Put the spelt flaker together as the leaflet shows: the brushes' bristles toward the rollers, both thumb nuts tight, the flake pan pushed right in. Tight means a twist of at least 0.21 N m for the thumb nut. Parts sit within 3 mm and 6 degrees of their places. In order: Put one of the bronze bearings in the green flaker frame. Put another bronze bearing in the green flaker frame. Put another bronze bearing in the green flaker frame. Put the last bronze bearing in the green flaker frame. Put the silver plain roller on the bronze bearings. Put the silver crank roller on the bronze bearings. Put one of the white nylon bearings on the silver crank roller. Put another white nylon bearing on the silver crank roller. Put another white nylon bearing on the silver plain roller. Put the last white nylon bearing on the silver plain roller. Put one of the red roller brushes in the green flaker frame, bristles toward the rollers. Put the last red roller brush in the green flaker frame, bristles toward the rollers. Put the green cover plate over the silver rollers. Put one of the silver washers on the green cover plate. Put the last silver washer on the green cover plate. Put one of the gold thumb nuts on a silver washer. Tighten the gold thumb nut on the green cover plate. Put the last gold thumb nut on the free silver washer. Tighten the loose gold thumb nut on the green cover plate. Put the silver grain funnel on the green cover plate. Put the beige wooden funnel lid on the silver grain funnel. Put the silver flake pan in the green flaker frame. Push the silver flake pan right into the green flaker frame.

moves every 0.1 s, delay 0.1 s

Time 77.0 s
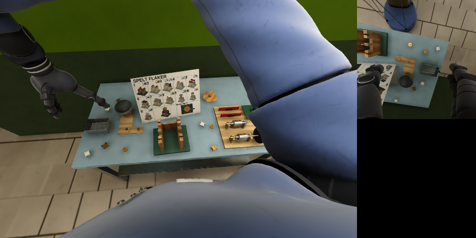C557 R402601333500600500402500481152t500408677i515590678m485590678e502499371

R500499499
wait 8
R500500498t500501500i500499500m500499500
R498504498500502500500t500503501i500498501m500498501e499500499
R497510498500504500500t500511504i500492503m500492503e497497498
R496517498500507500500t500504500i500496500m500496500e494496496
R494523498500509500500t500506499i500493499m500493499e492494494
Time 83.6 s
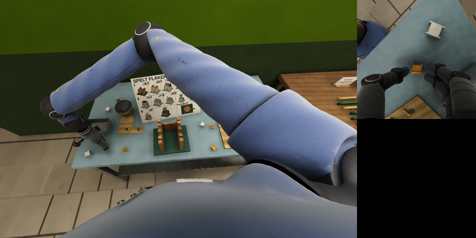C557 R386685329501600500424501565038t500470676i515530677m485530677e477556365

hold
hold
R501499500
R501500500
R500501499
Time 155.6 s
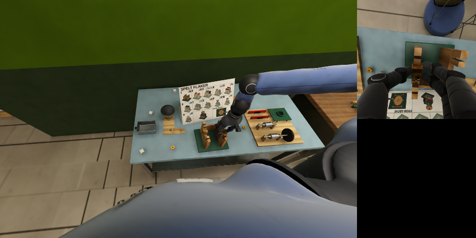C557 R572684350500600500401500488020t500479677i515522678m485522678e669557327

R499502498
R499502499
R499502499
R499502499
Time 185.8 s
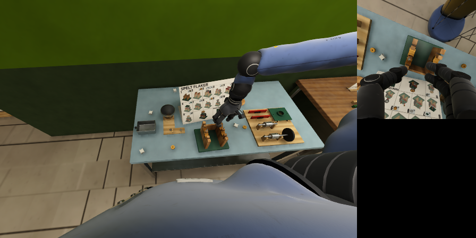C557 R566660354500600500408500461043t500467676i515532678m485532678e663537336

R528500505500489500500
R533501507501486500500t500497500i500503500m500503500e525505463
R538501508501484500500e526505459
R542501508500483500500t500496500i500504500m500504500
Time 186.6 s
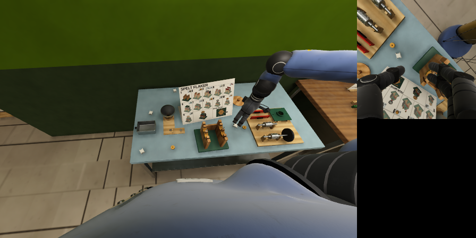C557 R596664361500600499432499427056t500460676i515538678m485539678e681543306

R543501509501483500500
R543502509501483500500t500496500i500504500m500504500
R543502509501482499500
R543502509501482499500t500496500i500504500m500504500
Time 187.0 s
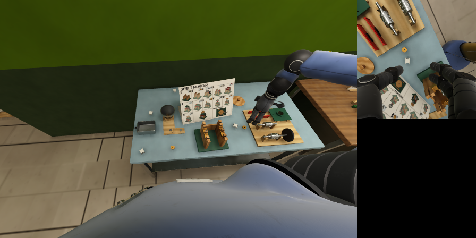C557 R615665365499600500454499411063t500456676i515542678m485542678e687547291

R543502509500483499500
R544502508500483499500t500496500i500504500m500504500
R543503509501483499500e504508482
R542506508501484499500
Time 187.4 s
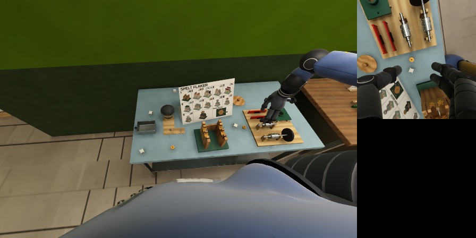C557 R635666369499600499479499402071t500453676i515546678m485546678e689549282

R539512507501487499500
R535517507501490499500
R529521505501492499500
R524521504501494499500
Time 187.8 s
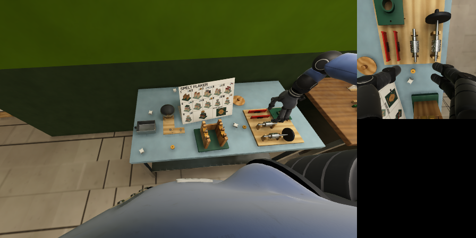C557 R652671373499600500499500400074t500451676i515547678m485547678e690550278

R518520502500496499500
R511518501501497500500
R506517500501498500500
R502515499
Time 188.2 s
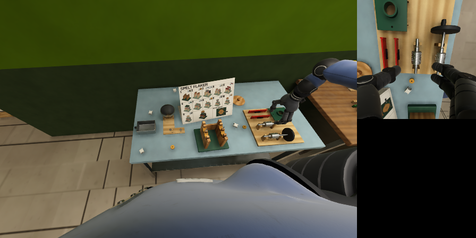C557 R661681374499600499506500400074t500451676i515547678m485547678e689550280

R499512499
R498508499
R499503499
hold
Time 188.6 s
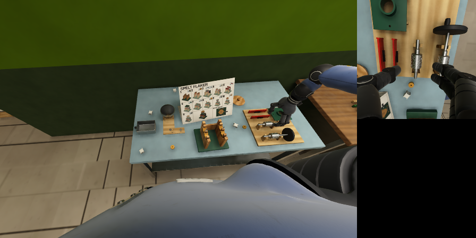C557 R661687375499600500507500400074t500451676i515547678m485547678e689550282

R499498498
hold
hold
hold
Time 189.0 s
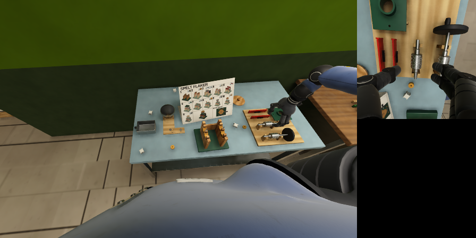C557 R662687375499600500507500400074t500451676i515547678m485547678e689550282

R499501499t500501500
R500504499
R501507499t500504500i500497500m500497500
R501509499
R501511499500500499500t500502500i500498500m500498500
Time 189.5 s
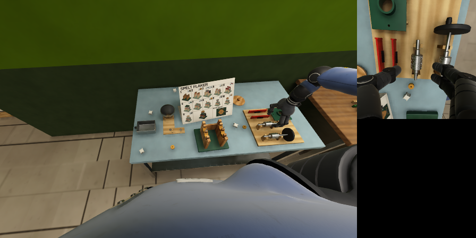C557 R662689375499600500507500400073t500452676i515547678m485547678e689550283

R500513499t500505500i500495500m500495500
R500514498t500501500i500499500m500499500
R500513498t500504500i500497500m500497500
R501513498t500501500
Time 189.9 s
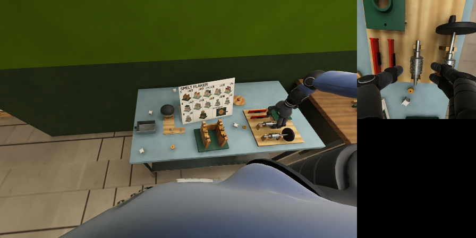C557 R662696375500600499507499400064t500456676i515543678m485543678e688551286

R500513499t500504500i500497500m500497500
R499512499t500500501i500499500m500500501
R498510499t500499500m500499500
R499508498
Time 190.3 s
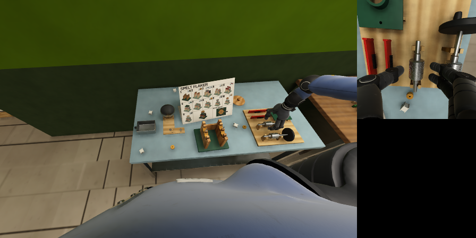C557 R663702375500600500507500400060t500459676i515541678m485542678e687551290

R499505499
hold
hold
hold
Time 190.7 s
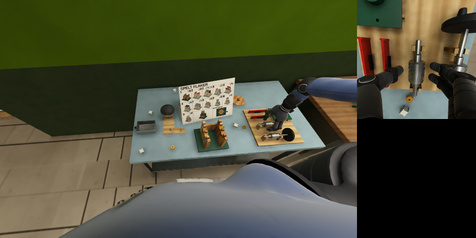C557 R663705375500600500507500400062t500457676i515542678m485541678e686552291

hold
Rt500504500i500496500m500496500
Rt500505500i500495500m500495500
hold
Rt500505500i500495500m500495500
Rt500505500i500495500m500495500
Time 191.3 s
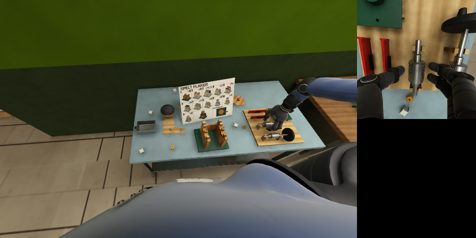C557 R663705375500600500507500400054t500461676i515538678m485537678e686552291

Rt500505500i500495500m500495500
Rt500505500i500495500m500495500
Rt500505500i500495500m500495500
Rt500505500i500495500m500495500
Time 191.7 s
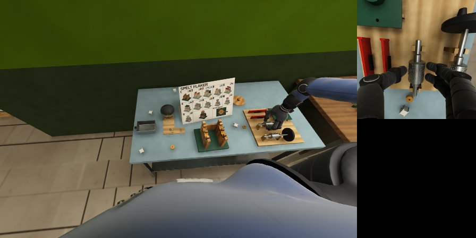C557 R663705375500600500507500400043t500466676i515532678m485532678e686552291

Rt500505500i500495500m500495500
Rt500501500i500495500m500495500
Rt500504499i500497499m500497499
Rt500513496i500491497m500491497
Rt500522492i500484495m500484495
Rt500524490i500482494m500482494
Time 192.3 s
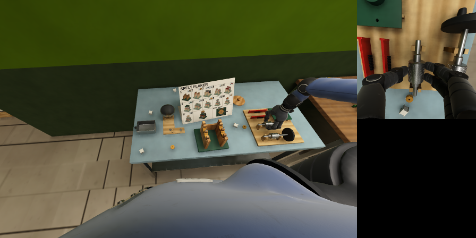C557 R663705375500600500507500400034t500471677i515527678m485527678e686552291

Rt500524491i500481494m500481494
hold
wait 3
R500497498
hold
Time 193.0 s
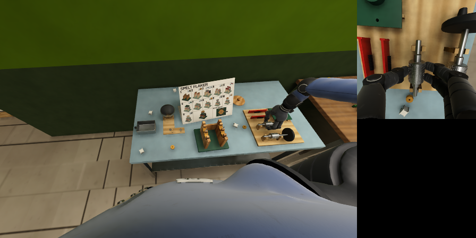C557 R663705375500600500507500400032t500472676i515527678m485527678e686552291

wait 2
R499495499
R499493499
R499491499
R499489499
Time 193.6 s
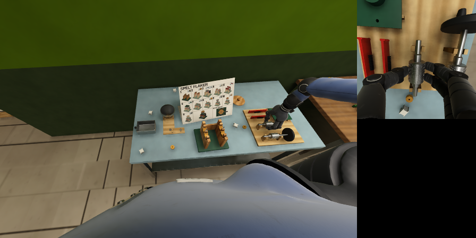C557 R663704374500600500507500400032t500472676i515527678m485527678e686552290

R499487499
R499484499
R499485499
R499488499
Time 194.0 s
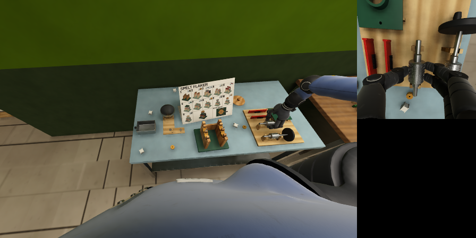C557 R663700374500600500507500400032t500472676i515527678m485527678e687551288

R499491499
R500492499
hold
R499496499
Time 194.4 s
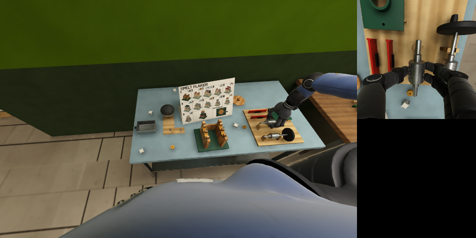C557 R663697374500600500507500400032t500472676i515527678m485527678e687551286

hold
hold
R498494499
R497490498
R496485498
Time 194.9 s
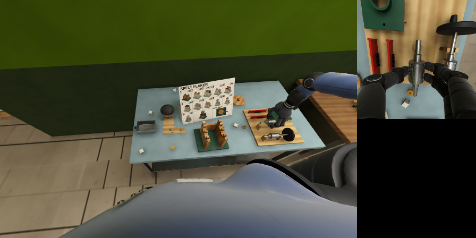C557 R663696374500600500507500400032t500472676i515527678m485527678e687551286

R496482498
R494478498
R493475498
R491472497
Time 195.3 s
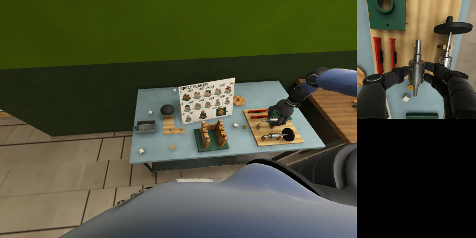C557 R661689374500600500507500400032t500472676i515527678m485527678e688550283

R489470497
R482470497500499500500
R475473496
R468479495499499500500
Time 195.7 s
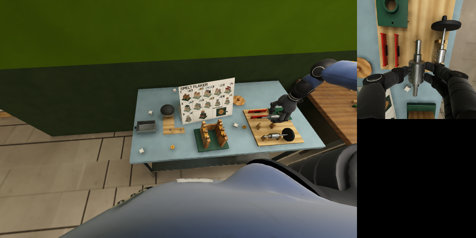C557 R655678373500600501508501400032t500472676i515527678m485527678e689550279

R464483494499499500500
R461485493500498500500
R460485494500498500500
R460485493
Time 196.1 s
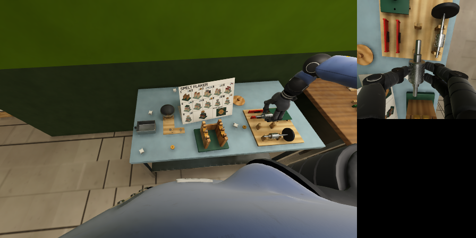C557 R640672371501600501510501400032t500472676i515527678m485527678e689549281

R461485493500499500500
R461485493500498500500
R461487493e494495519
R461491493e493495522
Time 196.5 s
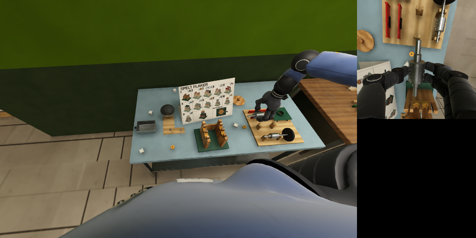C557 R623667369501600501512501401032t500472676i515527678m485527678e687549288

R460494493e493497523
R459497492e491500524
R459497492e491499525
R459497491e489499526
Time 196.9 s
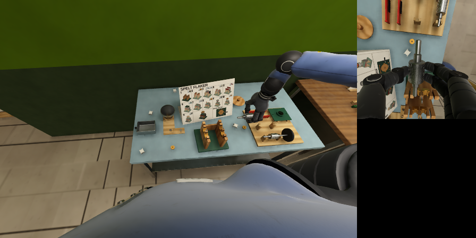C557 R606667366501600501512500401032t500472676i515527678m485527678e684548299

R459496491e488499527
R459496491e487499528
R460497491e485499529
R459497491e484500530
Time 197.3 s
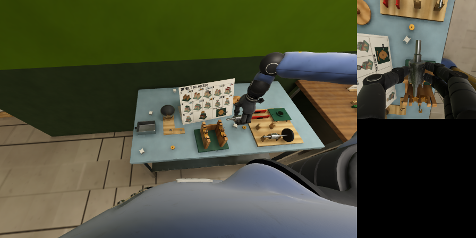C557 R589667363501600501512500401032t500472676i515527678m485527678e678548312

R459496491e482500531
R461497491e482501529
R464497492e482501527
R466497492e482500526
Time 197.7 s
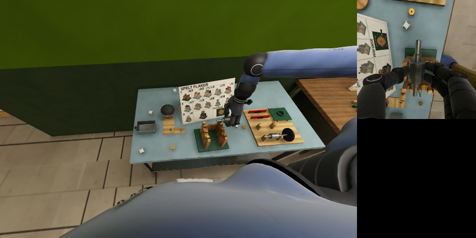C557 R572666360501600501512500401032t500472676i515527678m485527678e669547327

R469498493e481500524
R474501494
R480505495
R487510496
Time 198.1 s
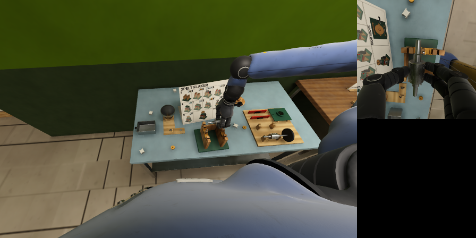C557 R560668357501600500512500401032t500472676i515527678m485527678e660548340

R492513497
R497515498
R499514499
R499513498
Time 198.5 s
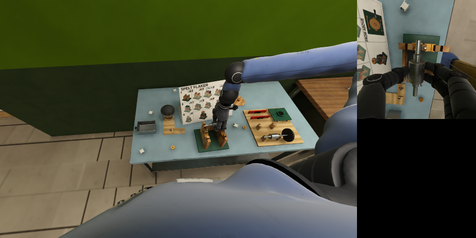C557 R558675357501600500512500401032t500472676i515527678m485527678e656552344

R499511498
R499508499
R499506499
R499503499e503501497
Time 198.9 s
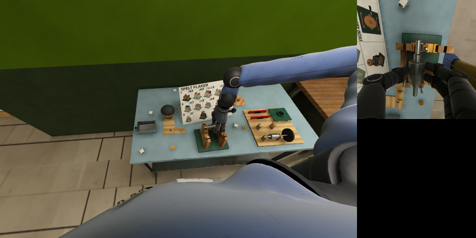C557 R558680357501600500512500401032t500472676i515527678m485527678e655555344

R499501499e504499497
R499499499e503499497
Re503500497
hold
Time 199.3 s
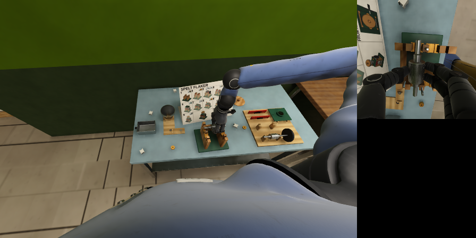C557 R558682357501600500512500401032t500472676i515527678m485527678e655556345

hold
R499497499
R498499499
R498500499
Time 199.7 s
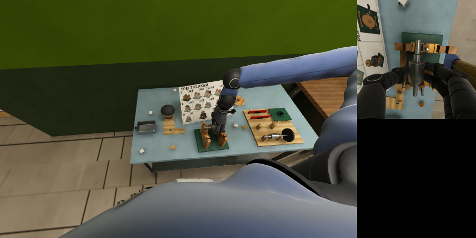C557 R558682357501600500512500401032t500472676i515527678m485527678e655555345

R498501499
R498501499
R498502499
R499502499
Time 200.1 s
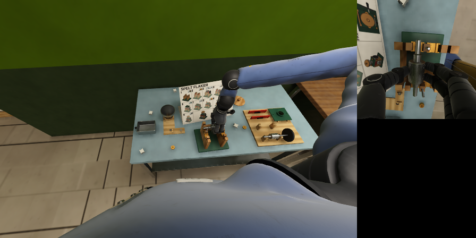C557 R557684357501600500512500401032t500472676i515527678m485527678e655556345

R500502499
R500501499
R499501499t500522492i500481493m500480493
R499500499
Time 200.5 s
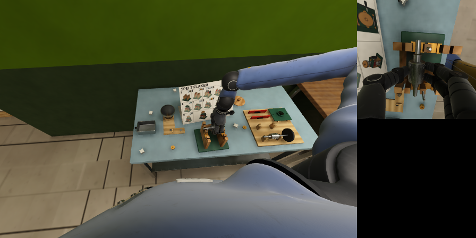C557 R557686357501600500512500401032t500472676i515527678m485527678e654557345

R499499499
R499498499
hold
hold
hold
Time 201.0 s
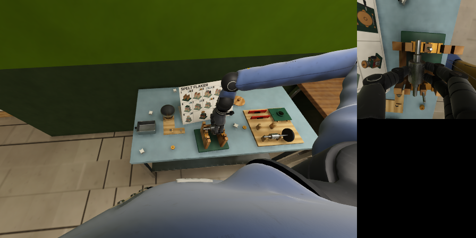C557 R557687358501600500512500401032t500472676i515527678m485527678e654558346

hold
hold
R499498499
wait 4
R499498498
hold
R499499498
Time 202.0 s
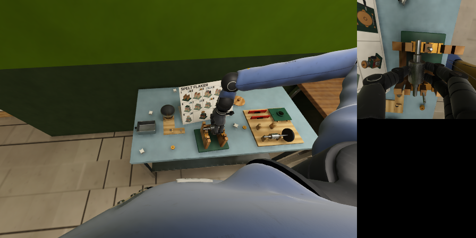C557 R557687358501600500512500401032t500472676i515527678m485527678e654558346

R499499499
R499500499
R499500498
R499499498
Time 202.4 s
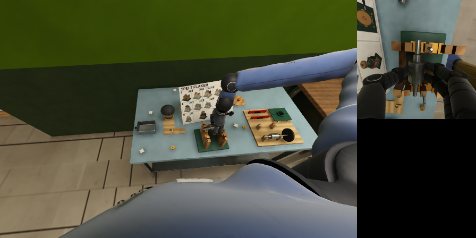C557 R557688358501600500512500401032t500472676i515527678m485527678e654559346

R499499498
R499499499
R499499499
R499499499
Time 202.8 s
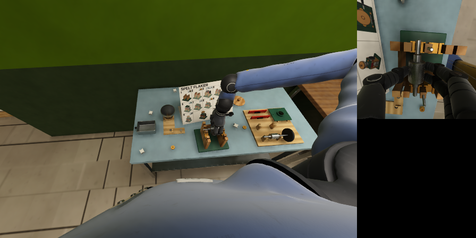C557 R557689357501600500512500401032t500472676i515527678m485527678e654559346

R498500498
hold
R499499499
R499500499
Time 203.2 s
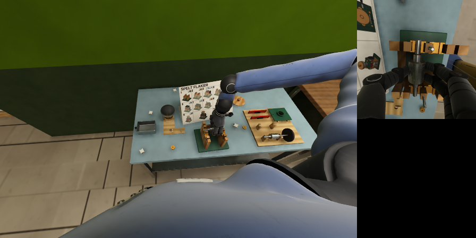C557 R557690357501600500512500401032t500472676i515527678m485527678e653560346

R499497499
hold
hold
hold
hold
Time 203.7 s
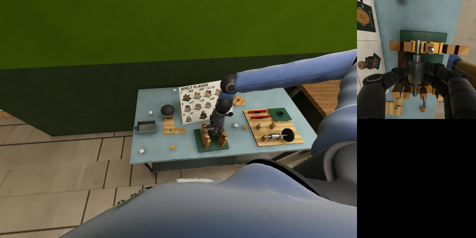C557 R557690357501600500512500401032t500472676i515527677m485527678e653560346

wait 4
R500498498
hold
hold
R499499498
hold
R499500498
hold
R499497499
hold
hold
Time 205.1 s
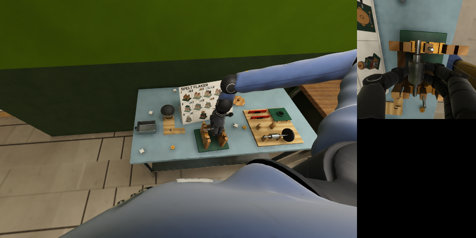C557 R557690357501600500512500401032t500472676i515526677m485526677e654560346

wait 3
R499499498t500517495i500486496m500486496
Rt500506499i500495499m500495499
Rt500499500i500501500m500501500
Rt500498500i500502500m500502500
Rt500497499i500503500m500503500
Rt500497500i500504500m500504500
Rt500494500i500506500m500506500
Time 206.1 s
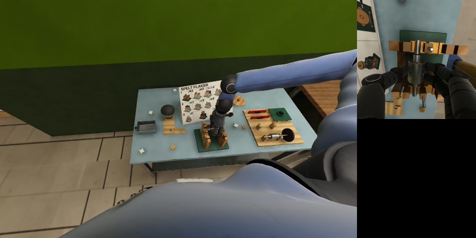C557 R557690357501600500512500401038t500469677i515529678m485529678e654560346

Rm500506500
Rt500497500i500504500
hold
hold
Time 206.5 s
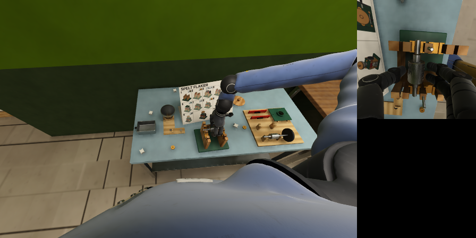C557 R557690357501600500512500401049t500463676i515534678m485535678e654560346

hold
R499493499
R500487499
R500480499
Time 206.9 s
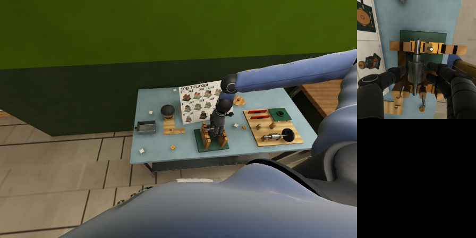C557 R557688357501600500512500401049t500463676i515535678m485535678e654560346

R499475499
R498468499
R499464499
R499467499e507481495
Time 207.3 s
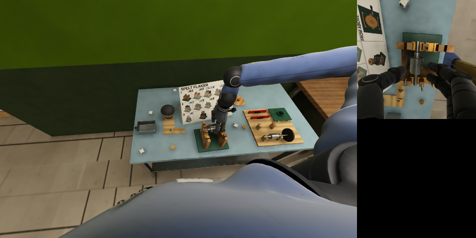C557 R557677357500600501512501401050t500463676i515535678m485536678e656555344

R499472499e503479498
R499478498e502480499
R499485498
R499491499
